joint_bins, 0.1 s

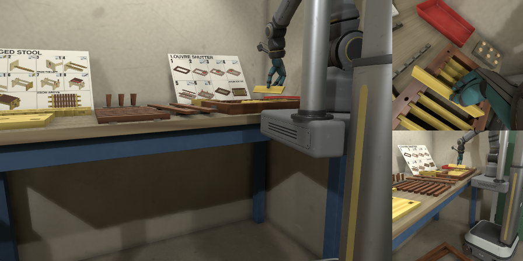R joints 91 -10 96 121 1 52 89, 415 49 888, 5 48 -88, 15 -87 -47, 2, tips 12 32 104, 18 45 105, 4 47 105. Torso joints 455. Base. Camera -605 500 893, 98 -13 -17, -14 -99 -2

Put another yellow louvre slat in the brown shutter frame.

116 126 109 133 135 127 116 0 128 128 128 128 128 128 128 128 128 128 128 128 128
